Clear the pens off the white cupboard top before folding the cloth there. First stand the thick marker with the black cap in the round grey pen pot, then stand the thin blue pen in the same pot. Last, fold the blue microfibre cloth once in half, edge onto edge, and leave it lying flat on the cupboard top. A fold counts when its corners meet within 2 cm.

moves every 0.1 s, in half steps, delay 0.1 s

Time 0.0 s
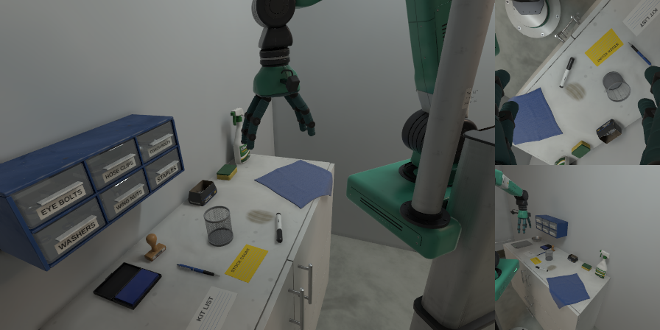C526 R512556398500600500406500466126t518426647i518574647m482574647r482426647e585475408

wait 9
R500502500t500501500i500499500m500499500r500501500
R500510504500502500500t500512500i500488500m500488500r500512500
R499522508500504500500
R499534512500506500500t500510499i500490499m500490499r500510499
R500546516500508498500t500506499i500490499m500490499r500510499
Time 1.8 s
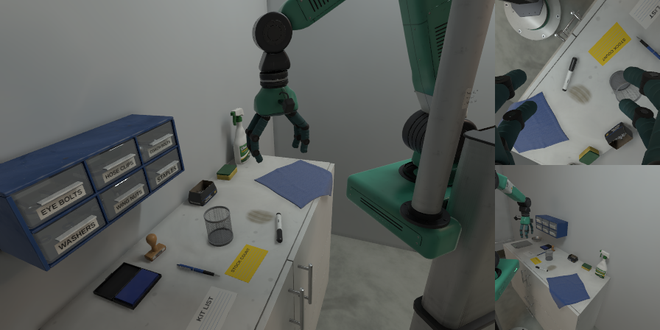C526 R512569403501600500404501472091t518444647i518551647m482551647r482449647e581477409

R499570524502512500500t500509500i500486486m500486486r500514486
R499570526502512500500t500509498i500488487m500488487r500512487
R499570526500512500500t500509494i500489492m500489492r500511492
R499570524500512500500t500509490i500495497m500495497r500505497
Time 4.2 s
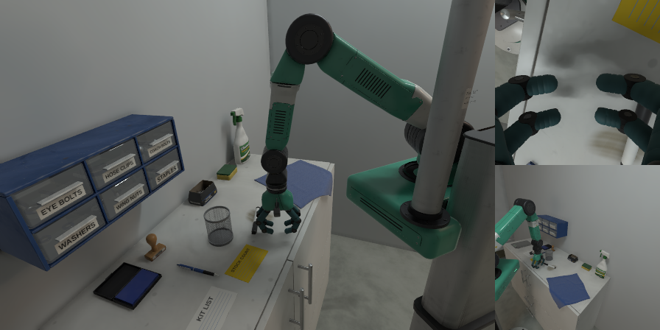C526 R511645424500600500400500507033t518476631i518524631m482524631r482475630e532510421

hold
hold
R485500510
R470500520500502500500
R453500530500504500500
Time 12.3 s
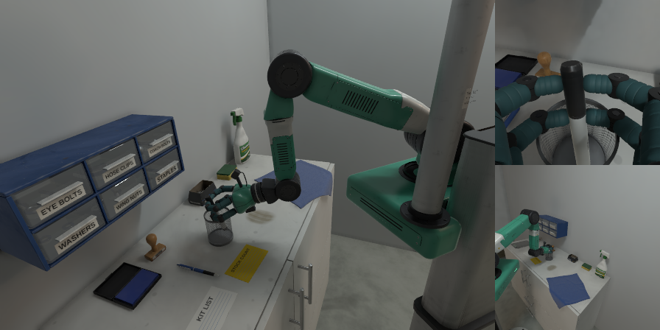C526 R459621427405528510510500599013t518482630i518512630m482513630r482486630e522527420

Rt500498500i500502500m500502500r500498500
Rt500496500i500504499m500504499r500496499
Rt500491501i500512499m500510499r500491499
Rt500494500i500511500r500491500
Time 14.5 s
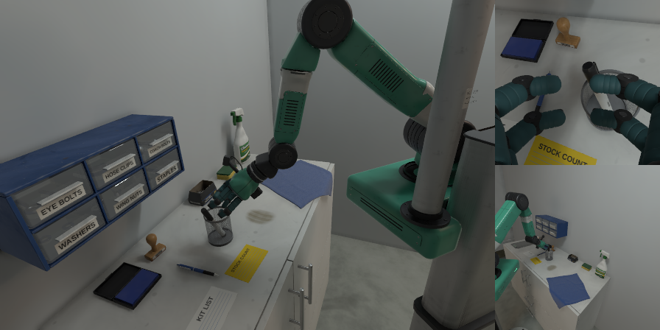C526 R467614416422563503513512598024t518479630i518518629m482520630r482480629e539502414

R476536453486508439500
R474538451488510439500r500499501
R472542455493510440500
R468546454497510442500
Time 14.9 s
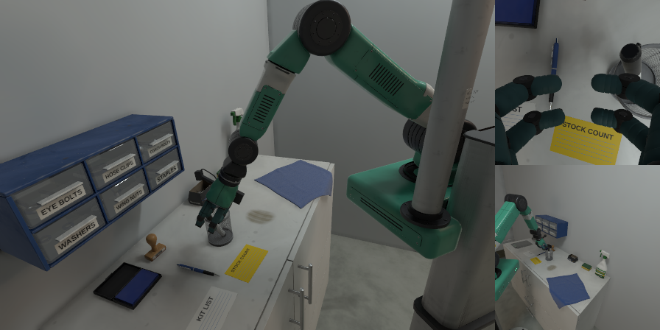C526 R462622406458591499526513596025t518479631i518520630m482520630r482480630e536505409

R466550454497510444500
R465556460500510452500
R466562468502510464500
R465566478501506478500
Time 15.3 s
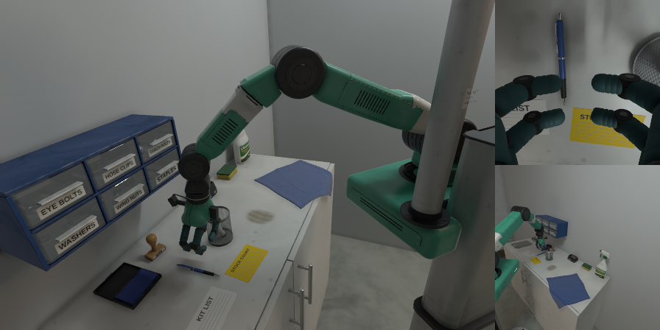C526 R456633397493600500536503593025t518479631i518520630m482520630r482480630e523524403

R464566486
R467558494
R473544497
R484524500
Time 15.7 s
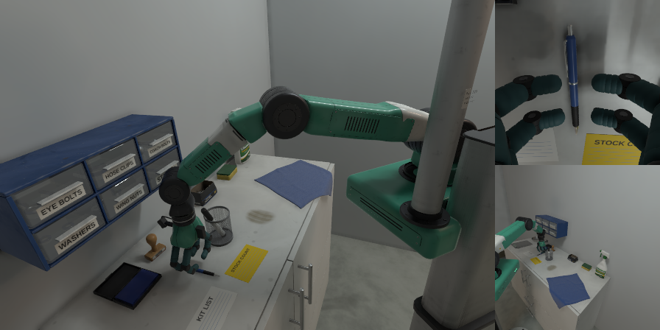C526 R449646394500600500538500593025t518479631i518520630m482520630r482480630e515545401

hold
hold
R500500500500500500500
R500500500
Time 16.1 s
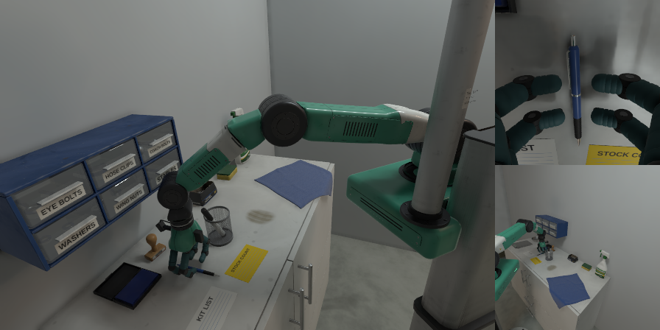C526 R448648394500600500538500593025t518479631i518520630m482520630r482480630e514549401

hold
R500502500
R498512500
R496518500
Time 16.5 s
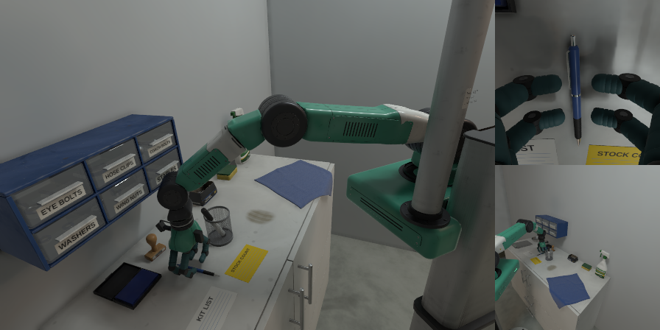C526 R448648394500600500538500593025t518479631i518520630m482520630r482480630e514549401

R498520500
R500516500
hold
hold
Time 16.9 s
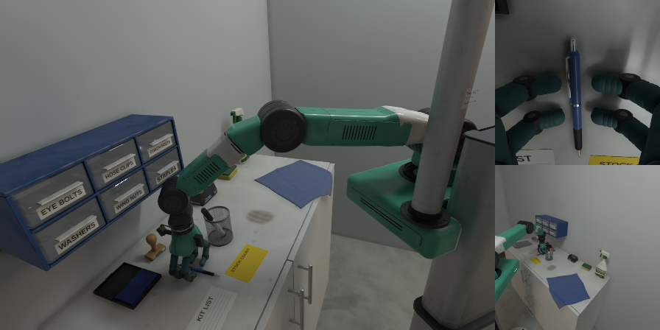C526 R448651394500600500538500593025t518479631i518520630m482520630r482480630e513552401

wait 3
R500502500t500506500i500495500m500495500r500505500
hold
Ri500495500m500495500r500505500
Rt500503500i500495500m500495500r500505500
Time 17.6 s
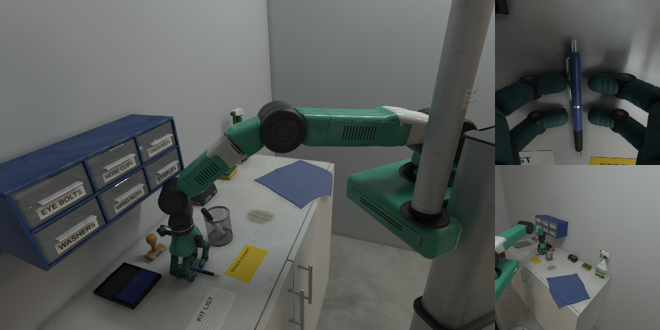C526 R448652394500600500538500593016t518484631i518516630m482517631r482484630e513553401

Ri500495500m500495500r500505500
Rt500503500i500495500m500495500r500505500
Rt500504500i500495500m500495500r500505500
Rt500499500i500499500m500499500r500501500
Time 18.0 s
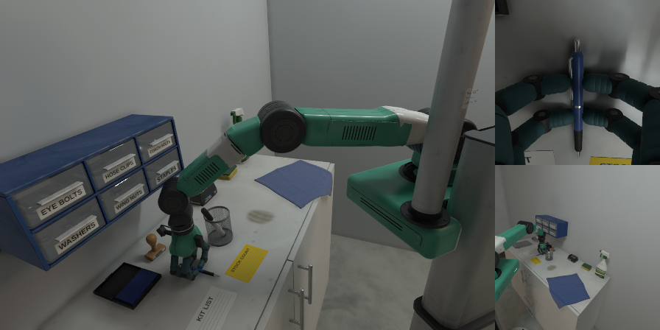C526 R448652394500600500538500593009t518487631i518512631m482512631r482489631e513553401

R500504500t500501498i500496498m500497498r500503498
R500504500t500503497i500494496m500495496r500505496
R500502500t500503498i500495497m500495497r500505497
Rr500504498
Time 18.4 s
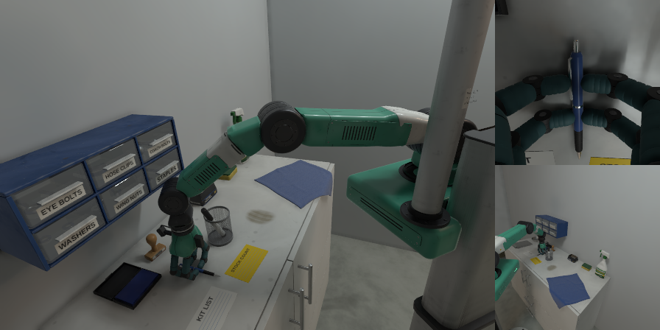C526 R448652394500600500538500593008t518487630i518511630m482511630r482489630e513553401

R500502500
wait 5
R502490500
R508478501
R516464502
R525456503
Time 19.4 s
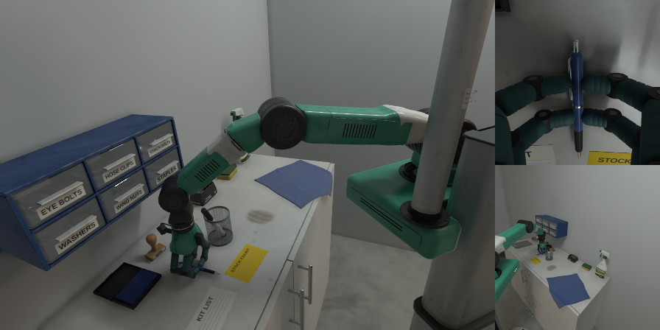C526 R449649395500600500538500593008t518487630i518511630m482511630r482490630e514551401

R531436504
R535416506
R529396508
R521390509
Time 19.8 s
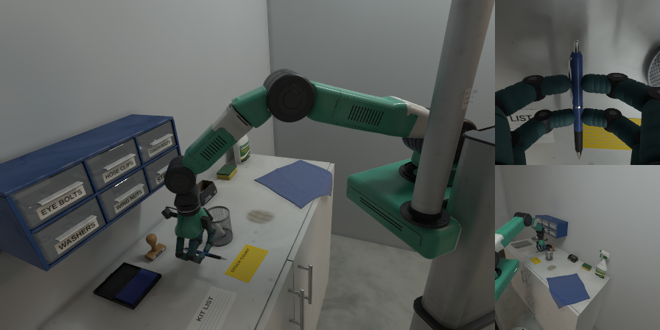C526 R455636395500600500538500593008t518487630i518511630m482511630r482490630e518536402

R513390510500500502500
R512394513499498508500
R514410518498496518500
R515428524497494529500
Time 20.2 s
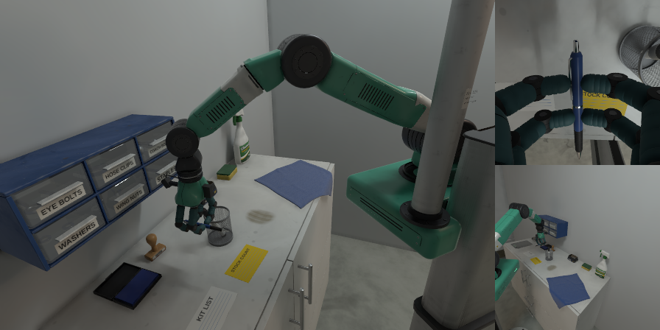C526 R457616397497600500537501593008t518487630i518511630m482511630r482490630e526519403

R514448531499492538500
R512462535502492546500
R515476536505492554500
R515486538505492558500
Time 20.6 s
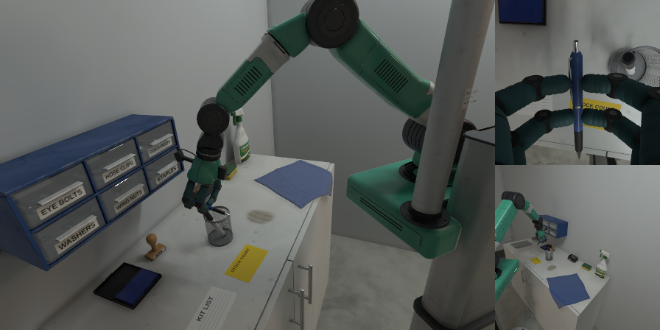C526 R459604403472596498531511594008t518487630i518511630m482511630r482490630e539502407

R513494539507490558500
R511498539511492557500
R511500537513494557500
R509502539515496557500
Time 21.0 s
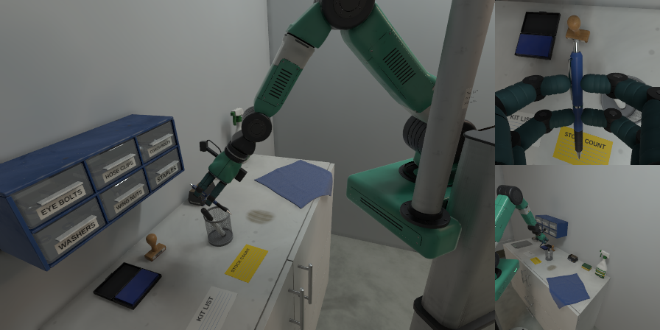C526 R461602412434575501519516597008t518487630i518511630m482511630r482490630e548494411

R509504537517496556500
R507506537519496556500
R506504535521498554500
R506504535523500552500
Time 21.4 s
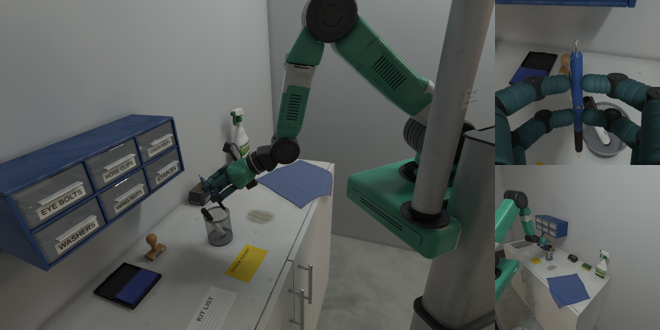C526 R463602418413549505511511599008t518487630i518511630m482511630r482490630e541500414

R506502530520502544500
R504502520514502535500
R501500510507502521500
hold
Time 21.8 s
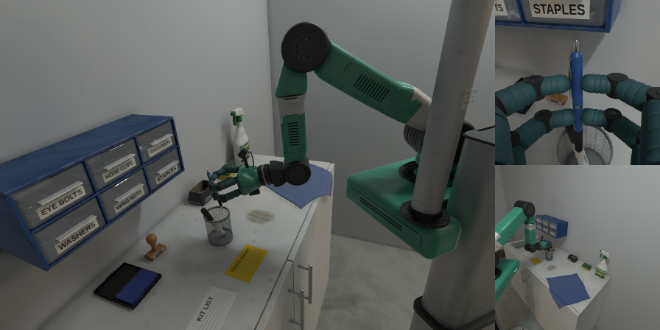C526 R464602425402518510510500599008t518487630i518511630m482511630r482490630e530514418

R498500500
hold
hold
R502518500
R504538500
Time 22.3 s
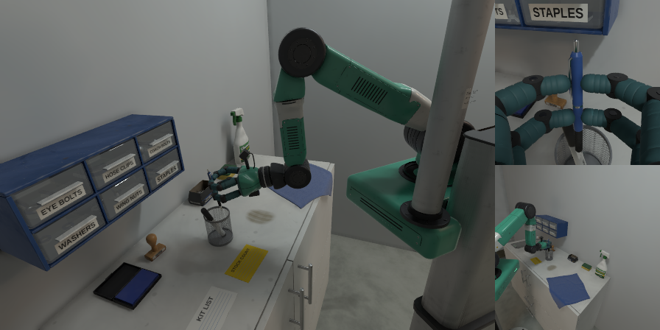C526 R464602425402516510511500599008t518487630i518511630m482511630r482490630e528516418

R504560498
R504570498
R504564498
R504550500
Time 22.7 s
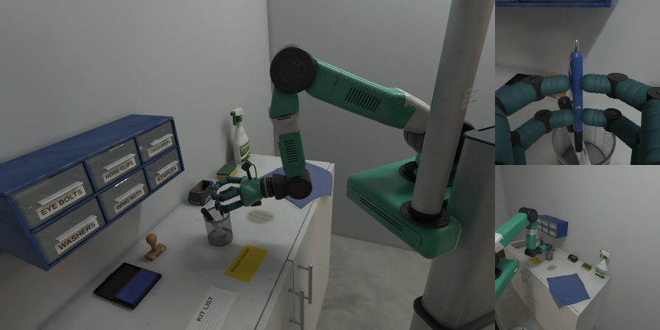C526 R464612425402516510511500599008t518487630i518511630m482511630r482490630e522526418

R504538500
R502530500
R502518500
hold
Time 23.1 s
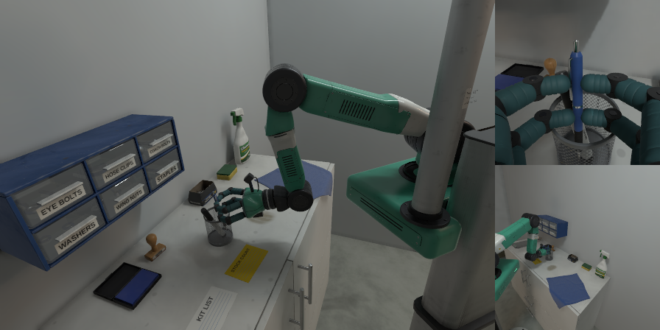C526 R465621424402516510511500599008t518487630i518511630m482511630r482490630e518535419

hold
hold
R500498500500500500500t500501499i500497498m500497498r500503498
R500494500t500501500i500499500m500499500r500501500
R500494500t500499500i500501500m500501500r500499500
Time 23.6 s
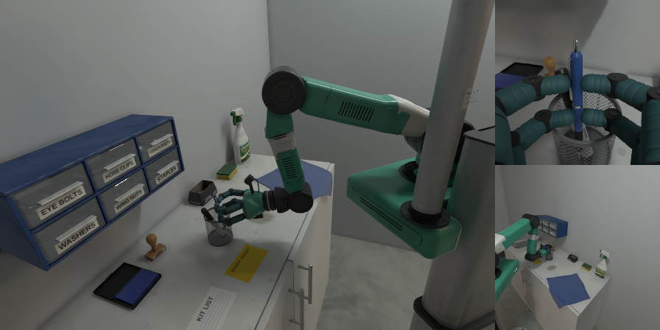C526 R465621424402516510511500599008t518487630i518511630m482511630r482490630e518536419

Rt500497500i500503500m500503500r500497500
Rt500495500i500505500m500505500r500495500
Rt500493500i500509500m500509500r500491500
Rt500496500i500507500m500507500r500493500
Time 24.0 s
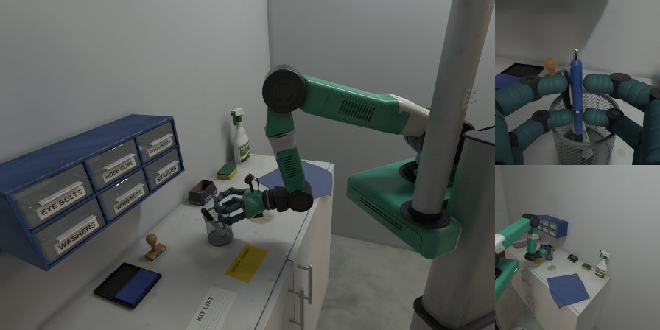C526 R465620424402516510511500599014t518483630i518514630m482514630r482486630e518535419

hold
hold
hold
R512484499
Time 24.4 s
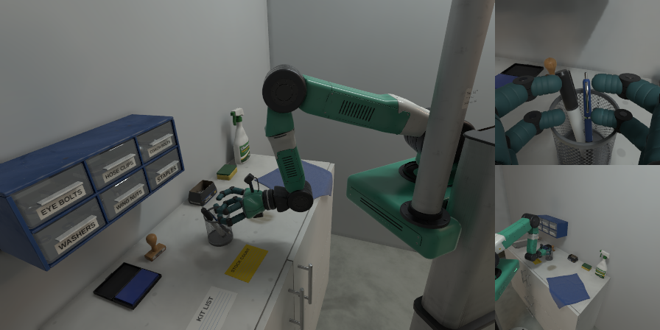C526 R465620424402516510511500599025t518479630i518520630m482520630r482480630e518535419

R528466497
R544446495
R552438494
R546442494
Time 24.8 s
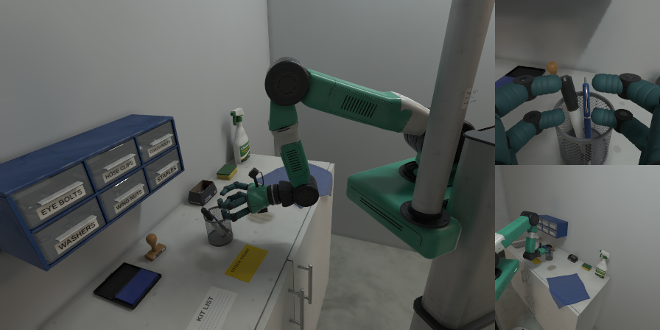C526 R470614424402516510511500599025t518479630i518521630m482520630r482480630e520530418

R536458498
R520478500
hold
hold
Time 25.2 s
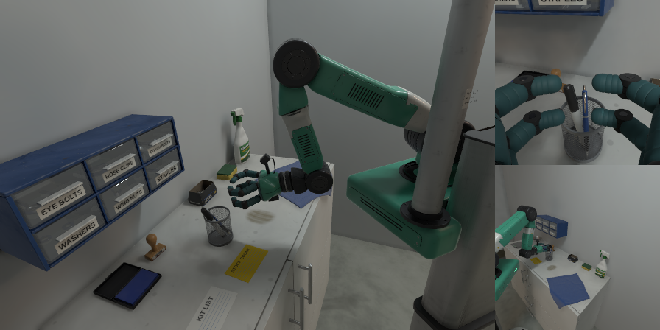C526 R478605423402516510511500599025t518479630i518521630m482520630r482480630e525521418

hold
Rt500498502i500502502m500502502r500498502
Rt500488510i500513511m500513511r500487511
Rt500471516i500532517m500532517r500467517
Rt500460514i500540514m500541514r500459514
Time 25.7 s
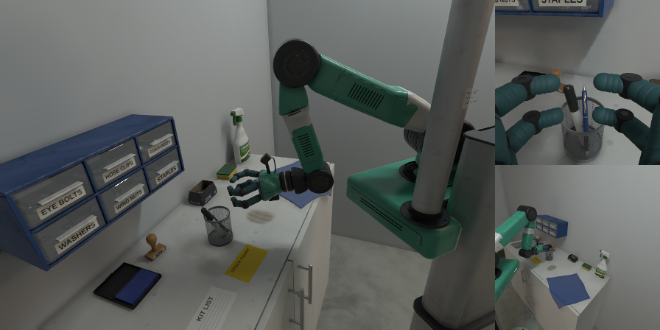C526 R478605423402516510511500599033t518475635i518525635m482524635r482476634e525521418

Rt500465506i500534505m500535505r500466505
Rt500476499i500523499m500523499r500477499
Ri500512498
hold
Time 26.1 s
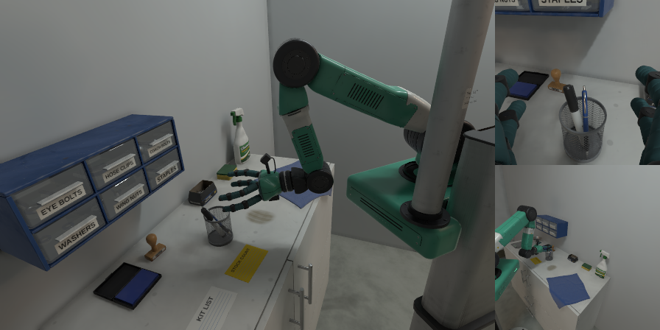C526 R478605423402516510511500599121t518431648i518568648m482569648r482431648e525521418

hold
R500506518513502492500t500513501i500489500m500488500r500512500
R503512540526504483500t500514500
R508516562539504471500i500490499m500490499r500510499
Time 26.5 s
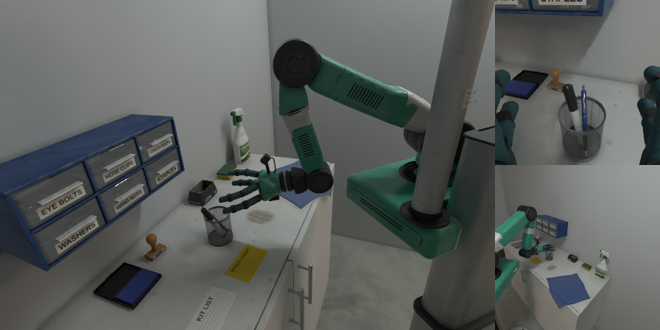C526 R478605423402516511511499599126t518427646i518573647m482573647r482426647e525521418

R514522577546502462500t500506499i500490499m500491499r500510499
R519524588553500455500t500504500i500489500m500489500r500511500
R520526598555496453500t500505500i500488500m500489500r500512500
R523526604554494449500t500506500i500488500m500488500r500512500
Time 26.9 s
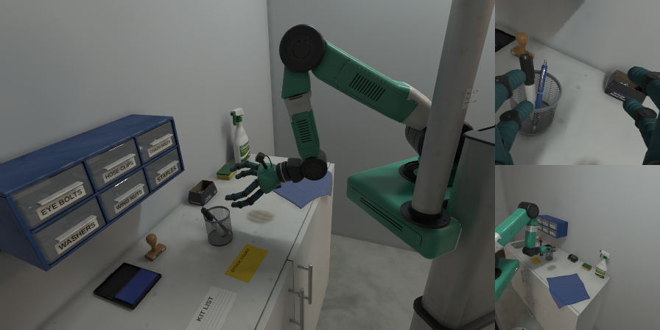C526 R480611439409535521508465593096t518443647i518555647m482555647r482445647e531513427

R527524607550490449500t500507500i500489500m500489500r500512500
R531520605546486448500t500508500i500488500m500488500r500512500
R533520605544484448500t500509500i500488500m500488500r500512500
R537518602538482449500t500509500i500488500m500488500r500512500
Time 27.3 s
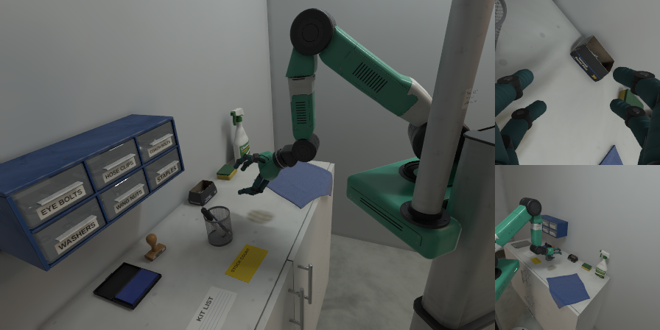C526 R486616461422555531484435575074t518451647i518541647m482541647r482459647e540506439

R539516604534478447500t500509500i500488500m500488500r500512500
R543514604530476448500t500511500i500488500m500488500r500512500
R547514603526474448500t500512500i500494500m500494500r500505500
R550512599522470449500t500512500i500494500m500494500r500505500
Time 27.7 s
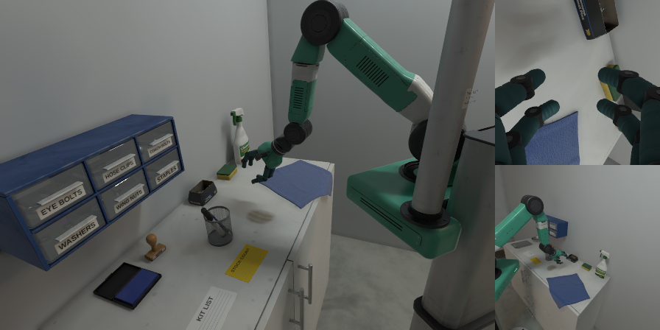C526 R494620482440571537451431553047t518463647i518526647m482527647r482474647e549502448

R552510598518468449500t500512500m500496500r500504500
R556510598514464450500t500502500i500494499m500494499r500506499
R558510592508464455500t500504498i500490497m500490497r500511497
R547506571504470465500t500502499i500497499m500497499r500502499
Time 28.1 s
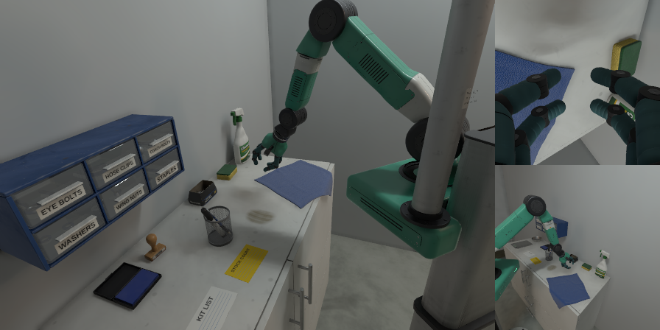C526 R505622502459584536420448530027t518477647i518520647m482520647r482480647e556502457

R536504550503480475500t500507499i500495499m500495499r500504499
R527502537502484482500t500502501i500505502m500505502r500495502
R527502537500484484500i500501500m500501500r500500501
R527500541498482484500i500505501m500505501r500496501
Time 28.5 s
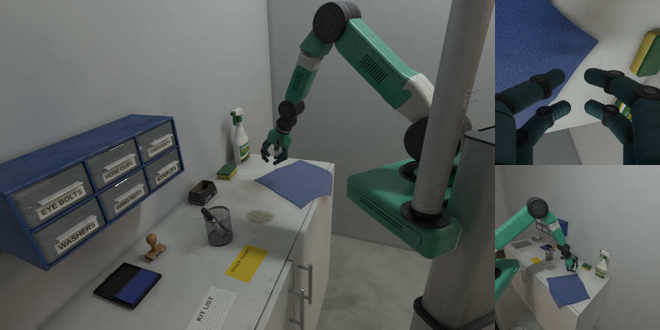C526 R513624513470590532407465514018t518481646i518515646m482515646r482484645e560504463

R541500555495472478500
R559502571494462468500
R573500584492452465500
R577498585488448467500
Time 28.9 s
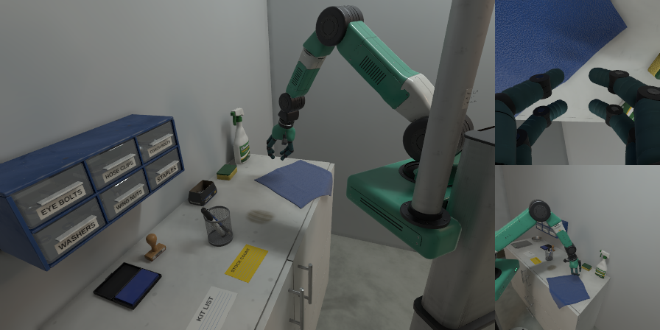C526 R520624521478594526403477500023t518480646i518519646m482519646r482481646e564506470

R579496583484446472500
R580498579483446474500
R575508571483450480500
R568522562484454484500
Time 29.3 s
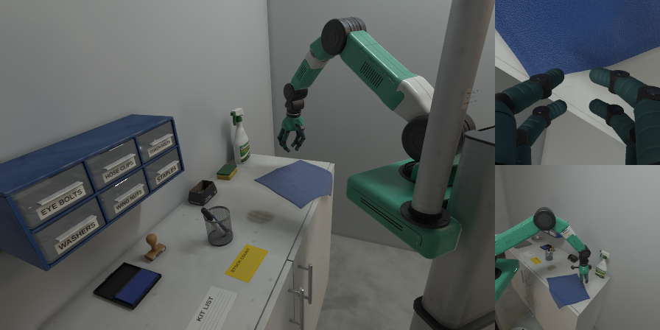C526 R536624538492599512406496466024t518480646i518520646m482520646r482480646e570515482

R548546542489466491500
R527566523493482495500
R509566507498494498500
R502554502
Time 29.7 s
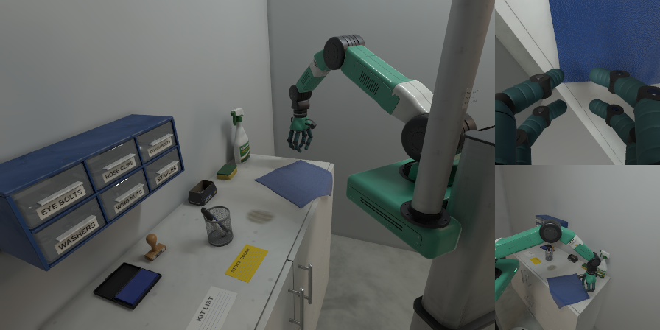C526 R548632549500600500419499441024t518480646i518520646m482520646r482480646e574527491

R500532500
hold
R500502500
hold
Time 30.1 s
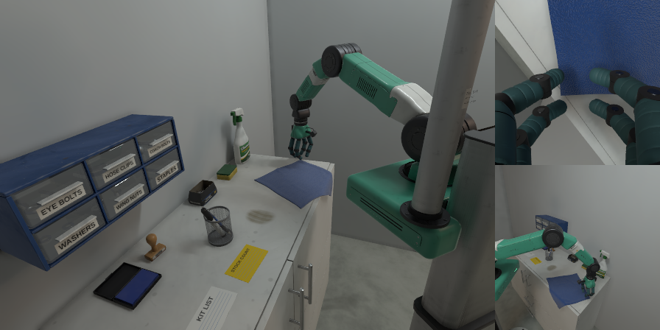C526 R549639549500600500420500441024t518480646i518520646m482520646r482480646e573532493

hold
R500516498500498500500
R501530496500496500500
R501538496
R500534498
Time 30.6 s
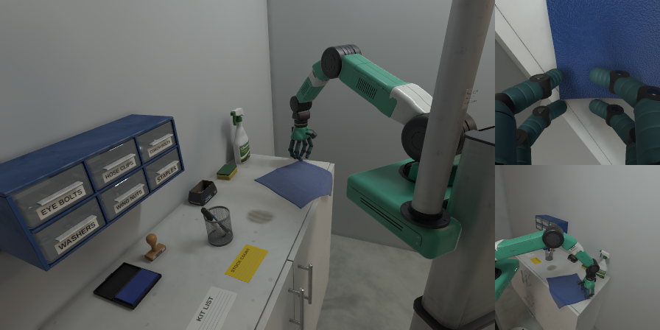C526 R549642549500600500420500440024t518480646i518520646m482520646r482480646e573533494

R500522500
hold
hold
hold
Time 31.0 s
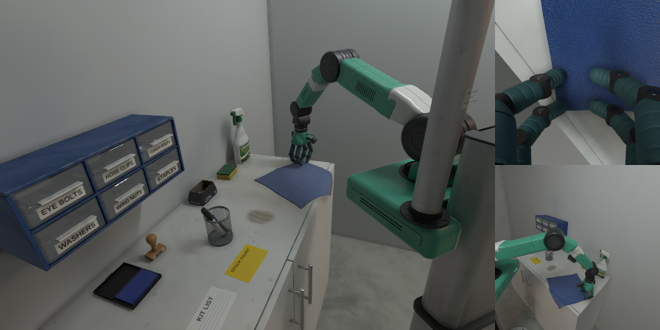C526 R549647549500600500421500439024t518480646i518520646m482520646r482480646e572536495

R500502500
R500504500
R500506498
R498508498
R496506497t500504499i500494499m500494499r500506499
R493506495t500513495i500482493m500482493r500518493
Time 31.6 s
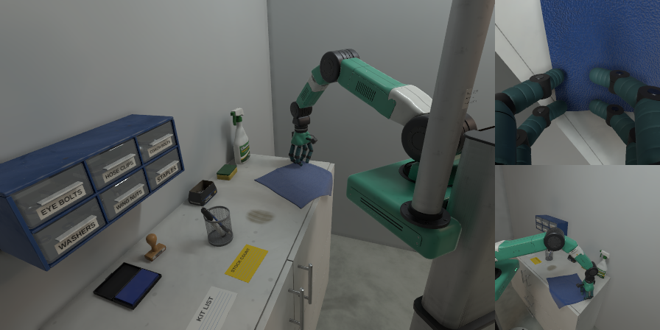C526 R549647548500600500421500439023t518480646i518520646m482520646r482480646e572536495

R491506493t500522490i500470485m500469485r500531485
R493506495t500526486i500465478m500465478r500535478
R493502495t500521489i500471482m500468480r500531481
R493502495t500521489
